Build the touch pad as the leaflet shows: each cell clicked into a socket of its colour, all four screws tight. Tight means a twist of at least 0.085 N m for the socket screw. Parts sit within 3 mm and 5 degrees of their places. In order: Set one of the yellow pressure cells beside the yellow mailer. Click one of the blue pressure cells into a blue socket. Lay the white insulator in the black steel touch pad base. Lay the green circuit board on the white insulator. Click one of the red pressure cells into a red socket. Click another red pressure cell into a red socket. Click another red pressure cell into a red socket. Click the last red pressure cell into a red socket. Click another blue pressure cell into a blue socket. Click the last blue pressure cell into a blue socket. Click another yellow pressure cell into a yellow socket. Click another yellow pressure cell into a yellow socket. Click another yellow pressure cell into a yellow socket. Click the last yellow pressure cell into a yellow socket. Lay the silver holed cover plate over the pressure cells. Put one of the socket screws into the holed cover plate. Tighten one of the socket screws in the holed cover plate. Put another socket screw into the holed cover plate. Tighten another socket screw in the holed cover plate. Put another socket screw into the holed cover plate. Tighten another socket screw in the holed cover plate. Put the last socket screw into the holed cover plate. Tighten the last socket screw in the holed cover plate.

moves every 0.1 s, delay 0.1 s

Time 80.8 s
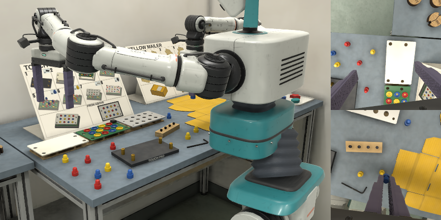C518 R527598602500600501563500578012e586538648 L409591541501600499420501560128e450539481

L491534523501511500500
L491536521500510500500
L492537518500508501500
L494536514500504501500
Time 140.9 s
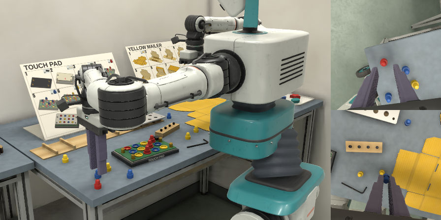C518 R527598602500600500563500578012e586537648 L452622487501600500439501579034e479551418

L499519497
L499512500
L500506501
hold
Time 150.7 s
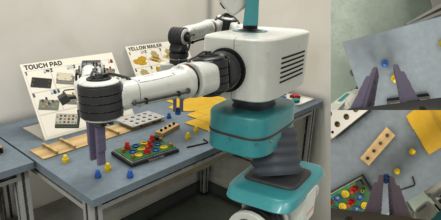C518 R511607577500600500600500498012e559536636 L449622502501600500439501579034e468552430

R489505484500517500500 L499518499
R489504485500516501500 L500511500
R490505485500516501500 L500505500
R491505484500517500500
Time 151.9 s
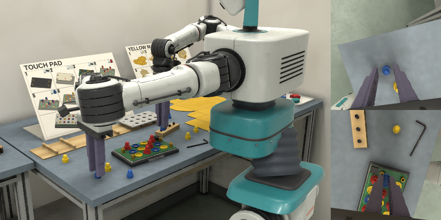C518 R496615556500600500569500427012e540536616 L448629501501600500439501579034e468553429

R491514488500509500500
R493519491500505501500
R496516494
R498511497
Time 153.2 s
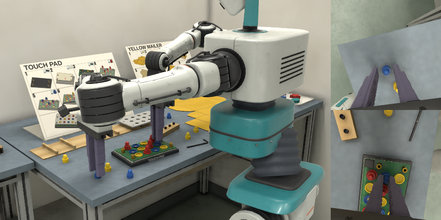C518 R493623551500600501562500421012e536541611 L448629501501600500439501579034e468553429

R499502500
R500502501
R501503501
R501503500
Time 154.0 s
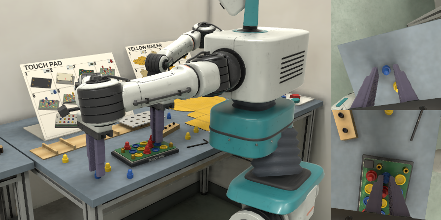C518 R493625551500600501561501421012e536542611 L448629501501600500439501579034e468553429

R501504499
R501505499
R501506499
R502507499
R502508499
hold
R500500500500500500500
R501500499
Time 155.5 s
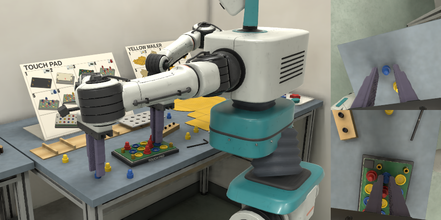C518 R492625551500600501561501421012e536542611 L448629501501600500439501579034e468553429

L500501499
hold
hold
hold
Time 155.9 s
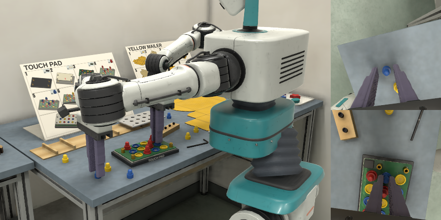C518 R492625551500600501561501421012e536542611 L448629501501600500439501579034e468553429

L500500500500500500466
hold
hold
hold
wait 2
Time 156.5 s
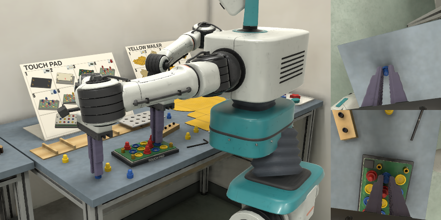C518 R492625551500600501561501421012e536542611 L448629501501600500439501579012e468553429

hold
hold
R502500499500500499514
R502500499500500499511
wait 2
R500500500
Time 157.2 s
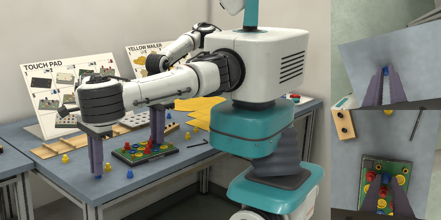C518 R493625551500600501562500421023e536542611 L448629501501600500439501579012e468553429

hold
hold
hold
R500496500
R500491500500500500504
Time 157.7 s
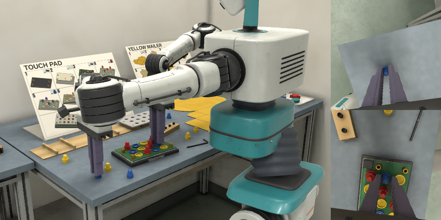C518 R493625551500600501561500421023e535542611 L448629501501600500439501579012e468553429

R500484504
R501480510500500500511
R503483521
R505490531
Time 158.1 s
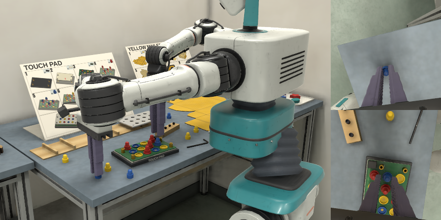C518 R493618554500600500562500421032e537539613 L448629501501600500439501579012e468553429

R505496537 L501497501
R504501538500500500500 L501492501
R504502538 L501483501
R505501538 L502477502
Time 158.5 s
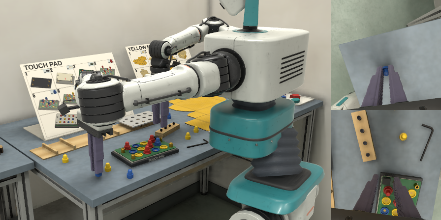C518 R495617572500600500562500421034e547538626 L449625501501600500439500579012e468553429

R505500540 L504474507
R505500541 L507475513
R505500540 L511482521
R505501539 L515490527
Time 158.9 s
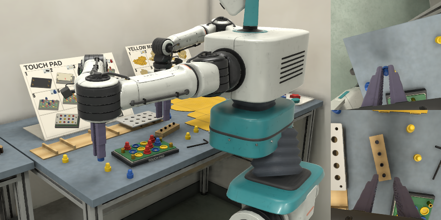C518 R498617587500600500561500421034e555539633 L451616505500600500439500579012e467552431

R504501540 L517495530
R505501540500500500500 L517499531
R506501539 L516500531
R506502539 L515500531e485499531
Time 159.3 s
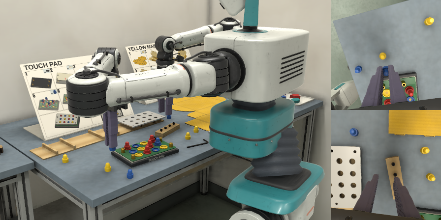C518 R500617607500600500562500421034e567540641 L459614520501600499439501579012e457553446

R506502539 L515500531
R506501539 L516500531
R505501538 L516501531
R504502537 L515501531
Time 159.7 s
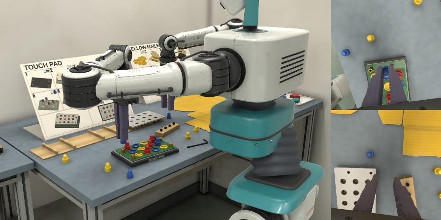C518 R503618624500600500562500421034e575542645 L466614534501600499439501579012e452554461

R504508533 L515503530
R504516528e507505503 L514506527
R502523517 L511513520e498503522
R501525508 L507518512
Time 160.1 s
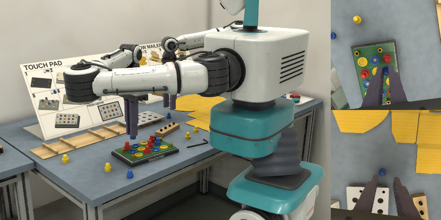C518 R504623635500600500562500421034e577543646 L471616545501600499439501579012e450555473

R500520502 L504515507
R499513500 L502510504
R500506500 L500504502
hold
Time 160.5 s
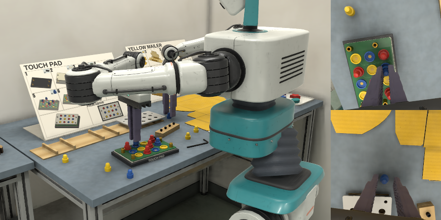C518 R504631636500600500562500421034e577547646 L473622548501600500439501579012e450557477

R500500500 L500500500
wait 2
L500501500
hold
L499502499
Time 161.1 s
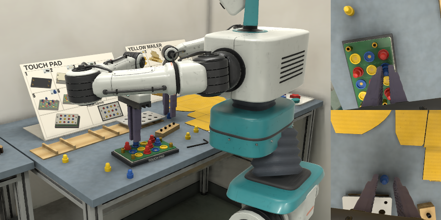C518 R504631636500600500562500421034e577547647 L473622548501600500439501579012e450557477

L499502498
L500502498
L500502500
L500502500
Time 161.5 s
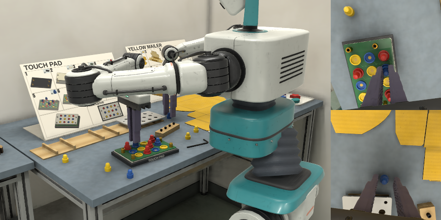C518 R504631636500600500562500421034e577547647 L473623547501600500439501579012e450557476

L500502500
L500502500
L500502500
L500503500
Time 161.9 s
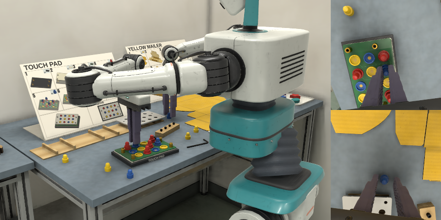C518 R504631636500600500562500421034e577547647 L473624547501600500439501579012e450558476

L500504501
L500504501
L500505501
L500506500
L500507500
L500509500
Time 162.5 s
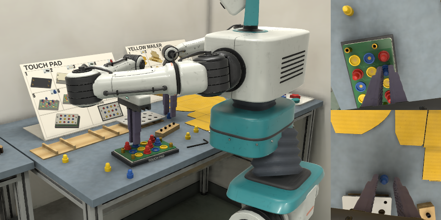C518 R504630636500600500562500421034e577547646 L473624547500600500439500579012e450558476

hold
L500501501
hold
hold
hold
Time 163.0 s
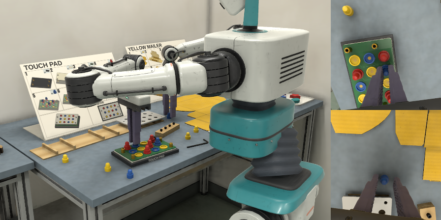C518 R504631636500600500562500421034e577547647 L473624547501600500439501579012e450558476

hold
hold
R500500500500500500466
hold
hold
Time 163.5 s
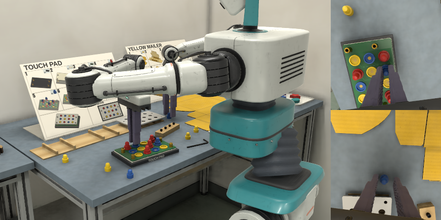C518 R504630636500600500562500421030e577547647 L473624547500600500439501579012e450558476

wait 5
L500500500
hold
hold
hold
L500500500500500500514
L500500500500500500511
hold
hold
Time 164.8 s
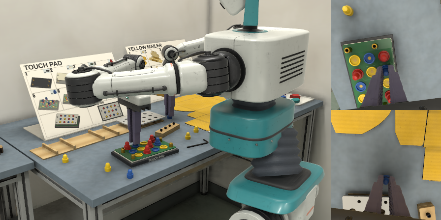C518 R504630636500600500562500421012e577547647 L473624547500600500439500579012e450558476

hold
hold
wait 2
L500497500
L500492499500500500505
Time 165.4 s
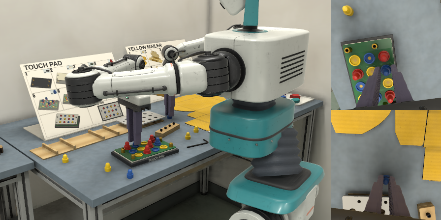C518 R504630636500600500562500421012e577547647 L473624547501600500439501579023e450558476

L500485497
L500481492500500500511
L499484482
L498489472
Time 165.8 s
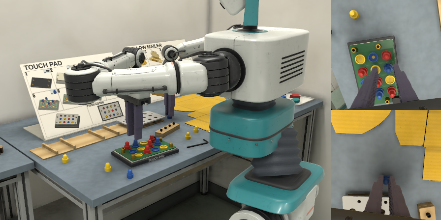C518 R504630636500600500562500421012e577547647 L472617543500600500439500579034e450555472

L499494467
L500498465499501500500
L501501464
L500502464
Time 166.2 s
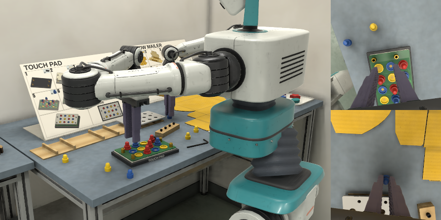C518 R504630636500600500562500421012e577547647 L472615530500600500440500580034e452554460

L499502464
L499501464
L500502465
L501504466
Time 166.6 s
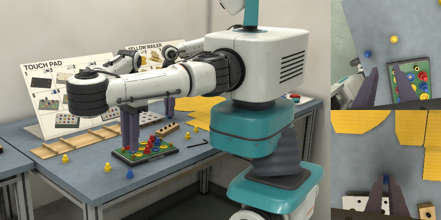C518 R504630636500600500562500421012e577547647 L472616512500600500440500580034e461553438

L501511470
L500518477
L500523486
L500524494
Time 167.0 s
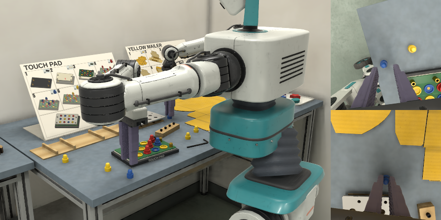C518 R504630636500600500562500421012e577547647 L472622502500600500440501580034e469553429

L500518499
L499511500
hold
hold
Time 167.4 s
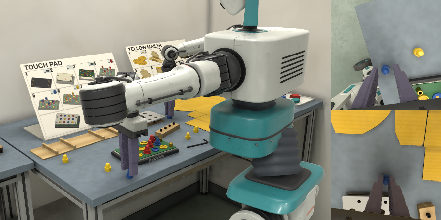C518 R504630636500600500562500421012e577547647 L472629501500600499440501580034e470554427

L500500500
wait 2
L500501500
L501502500
L501502501
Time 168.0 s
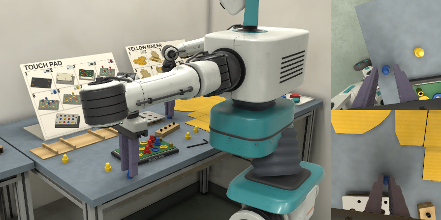C518 R504630636500600500562500421012e577547647 L472629501500600499440501580034e470554427

L501502501
hold
hold
hold
L500500500500500500466
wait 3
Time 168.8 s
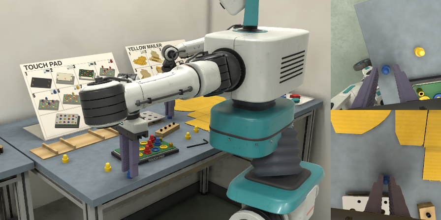C518 R504630636500600500562500421012e577547647 L473630502500600499440501580034e469554428

hold
hold
hold
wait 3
L500496500
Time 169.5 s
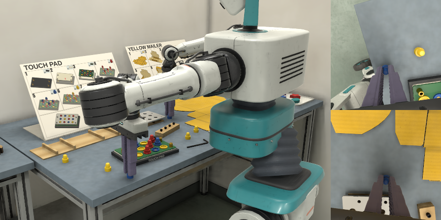C518 R504630636500600500562500421012e577547647 L473630502500600499440501580012e469554428

L500491500
L500482501
L500474504
L500472511
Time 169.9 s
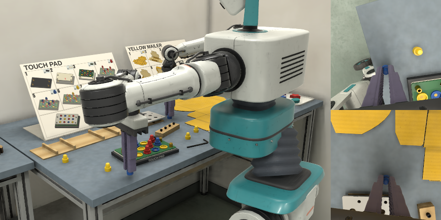C518 R504630636500600500562500421012e577547647 L473624502500600500439500580012e469553428

L500474519
L499483528e476498532
L499492535
L499497539
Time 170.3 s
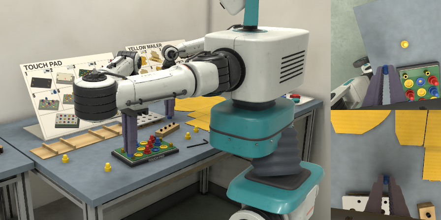C518 R504630636500600500562500421012e577547647 L472615510500600499440501580012e463552436

L498499540
L498502539
L500506535e488502537
L501513526
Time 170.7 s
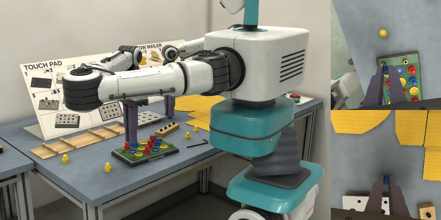C518 R504630636500600500562500421012e577547646 L472615529501600498440502580012e452554460

L501518518501499500500
L500516510
L500511505
L500506502
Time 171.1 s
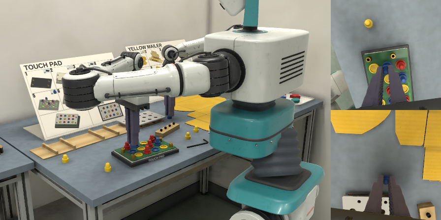C518 R504630636500600500562500421012e577547647 L472621536500600499439501579012e451557465

hold
hold
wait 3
L499501500
L499502500
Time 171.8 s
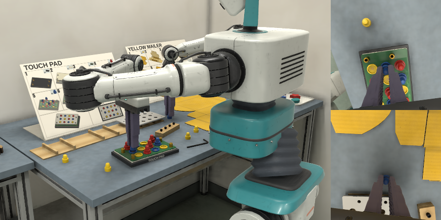C518 R504630636500600500562500421012e577547647 L472622536500600499439501579012e451557465

L499503500
L499503501
L500503500
L500503499
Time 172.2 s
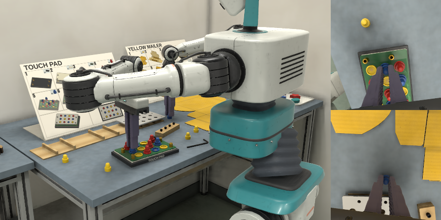C518 R504630636500600500562500421012e577547647 L472623536500600499439501579012e451558465

L500502499
L500502500
L500502500
L500503500
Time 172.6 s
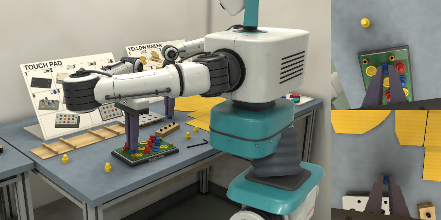C518 R504630636500600500562500421012e577547647 L472624536500600499439501579012e451558464

L500503500
L500504499
L500505499
L500506500
L500507499
L500508499
hold
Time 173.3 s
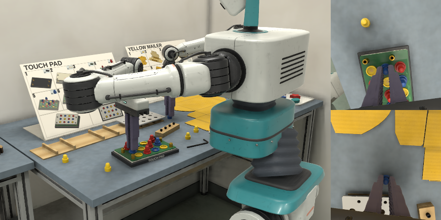C518 R504630636500600500562500421012e577547647 L472624536500600500439501579012e451558464

L499501500
hold
L500501500
hold
